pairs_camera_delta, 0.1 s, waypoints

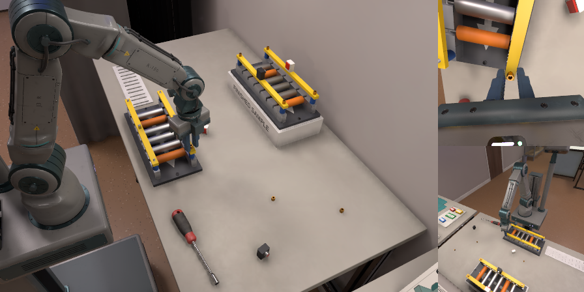R -83 -3 1040, -1 69 72, 76 -46 46, 19. Base. Camera 843, 1 -69 -72

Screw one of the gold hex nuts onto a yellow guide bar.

position x=-1 y=+0 z=-1 rotation rx=+0.1 ry=-13.5 rz=-14.0 grip=-19 | base forward=+0 left=+0 turn_left=+0.0
